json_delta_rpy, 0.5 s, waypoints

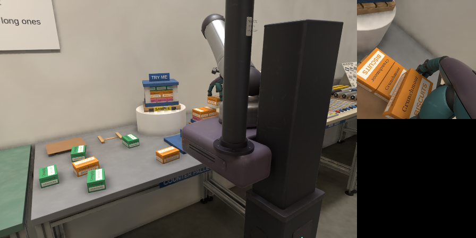R 619 -369 1002, 0 -1 -100, 100 1 0, 82, tips 15 -1 125, 24 96 126, 6 96 125, -11 43 56, -22 41 51. Base. Camera -392 490 1275, 82 -49 -29, -52 -86 -3

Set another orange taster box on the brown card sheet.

{"arm": {"position": {"x": 40.4, "y": -38.2, "z": -44.8}, "rotation": {"roll": 0.0, "pitch": -0.5, "yaw": -0.4}, "grip": 0.70, "thumb": {"thumb_x": 0.4, "thumb_y": 11.0, "thumb_z": 1.0}, "index": {"index_x": -0.2, "index_y": -4.6, "index_z": 0.7}, "middle": {"middle_x": 0.0, "middle_y": -6.6, "middle_z": -0.1}, "ring": {"ring_x": -0.2, "ring_y": 0.3, "ring_z": -0.4}, "little": {"little_x": 0.8, "little_y": -0.9, "little_z": 0.7}}, "base": {"forward": 0.0, "left": -0.2, "turn_left": 0.0}}
